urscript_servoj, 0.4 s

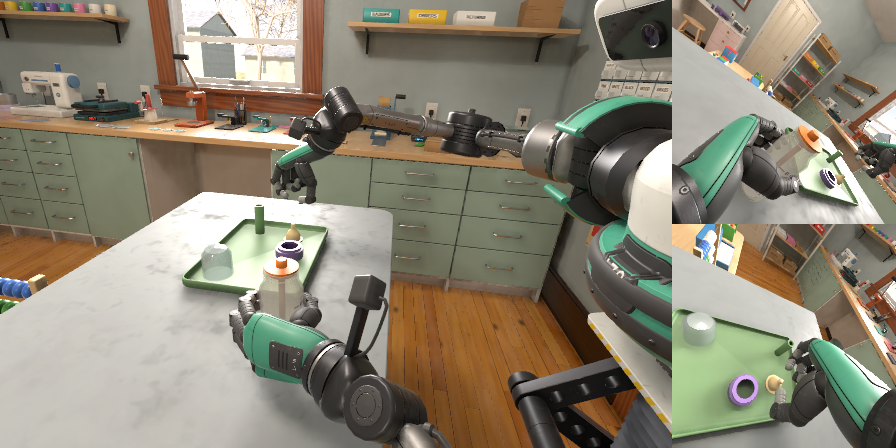R joints 99 58 -76 102 -125 87 -111, 609 -283 914, -1 1 -100, 89 -46 -1, 17, tips 17 24 107, 17 70 108, 6 44 74, -10 40 66, -21 39 59. L joints 39 49 -47 120 8 -20 127, 549 15 883, 23 -96 -18, -97 -23 -2, 49, tips 15 -12 124, 21 -76 125, 4 -76 125, -13 -78 121, -27 -90 109. Torso joints 155. Base. Camera 423 410 1174, 13 -91 -39, -99 -16 5
servoj([1.7284, 1.0098, -1.3287, 1.7864, -2.1785, 1.5216, -1.9338]) # right
rq_move(209) # right
set_thumb([0.017, 0.024, 0.107]) # right
set_index([0.017, 0.070, 0.108]) # right
set_middle([0.006, 0.044, 0.074]) # right
set_ring([-0.010, 0.040, 0.066]) # right
set_little([-0.021, 0.039, 0.059]) # right
servoj([0.6842, 0.8509, -0.8173, 2.0936, 0.1313, -0.3528, 2.2151]) # left
rq_move(124) # left
set_thumb([0.015, -0.012, 0.124]) # left
set_index([0.021, -0.076, 0.125]) # left
set_middle([0.004, -0.076, 0.125]) # left
set_ring([-0.013, -0.078, 0.121]) # left
set_little([-0.027, -0.090, 0.109]) # left
set_torso([0.155])
set_base([0.000, 0.000, 0.0000])

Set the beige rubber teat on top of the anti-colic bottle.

servoj([1.6679, 1.0127, -1.3633, 1.6975, -2.2743, 1.5284, -1.7752]) # right
set_index([0.017, 0.070, 0.107]) # right
set_little([-0.021, 0.039, 0.060]) # right
servoj([0.6841, 0.8504, -0.8195, 2.0902, 0.1326, -0.3542, 2.2149]) # left
rq_move(163) # left
set_thumb([0.014, -0.025, 0.123]) # left
set_index([0.021, -0.068, 0.124]) # left
set_middle([0.004, -0.071, 0.123]) # left
set_ring([-0.013, -0.077, 0.122]) # left
set_base([0.000, 0.000, -0.0001])
